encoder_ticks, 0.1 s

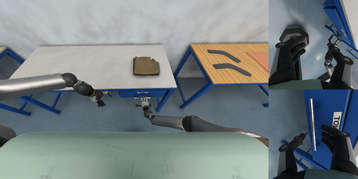R joints 25 18 -97 57 39 -29 72, 544 -93 675, 82 11 -56, 56 1 83, 45, tips 0 -32 145, 23 30 146, 0 31 147, -23 32 147. L joints 78 64 -109 116 -46 -9 -96, 431 231 906, 10 -32 -94, 61 -73 31, 69, tips 0 56 145, 23 -31 146, 0 -31 147, -23 -31 147. Torso joints 852. Base. Head 0 58. Camera 123 2 1564, 53 0 -85, 0 -100 0
2338,2251,941,2693,2492,1715,2869,45,0,-32,145,23,30,146,0,31,147,-23,32,147,2940,2775,803,3368,1520,1950,951,69,0,56,145,23,-31,146,0,-31,147,-23,-31,147,852,0,0,2048,2049,2708

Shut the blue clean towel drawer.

2342,2295,908,2790,2536,1668,2838,45,0,-32,145,23,30,146,0,31,147,-23,31,147,2940,2775,803,3368,1520,1950,951,69,0,56,145,23,-31,147,0,-30,147,-23,-30,147,852,0,0,2048,2048,2708
